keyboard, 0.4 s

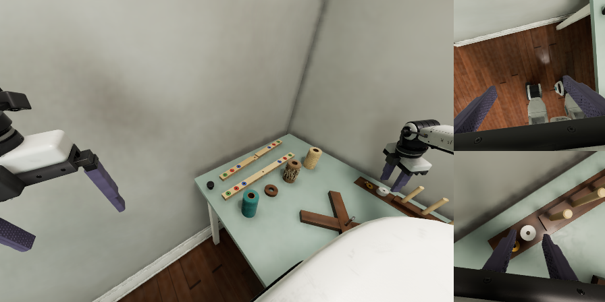R 674 497 400, 26 96 -3, -12 0 -99, 50. L -277 275 134, 0 100 0, 87 0 50, 128. Base. Head -30 39. Camera 572, 0 63 78, 100 0 0

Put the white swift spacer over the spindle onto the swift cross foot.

R> d2 f23 w1
